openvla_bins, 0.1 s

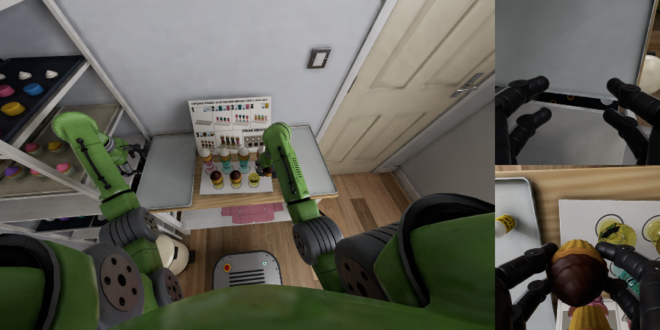R 93 24 746, 0 46 89, -100 8 -4, 35, tips 18 -26 146, 18 25 146, -18 24 146, -18 -25 146. L -449 -5 662, -2 36 93, 9 93 -36, 57, tips 18 36 147, 18 -36 147, -18 -36 147, -18 36 147. Base. Camera 781, 0 -55 -84

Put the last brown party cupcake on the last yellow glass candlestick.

119 130 130 128 128 128 41 128 128 128 128 128 128 128 128 128 128 128 128 128 128 128 128 128 128 114 128 128 128 128 128 128 128 128 128 128 128 128 128 128 128
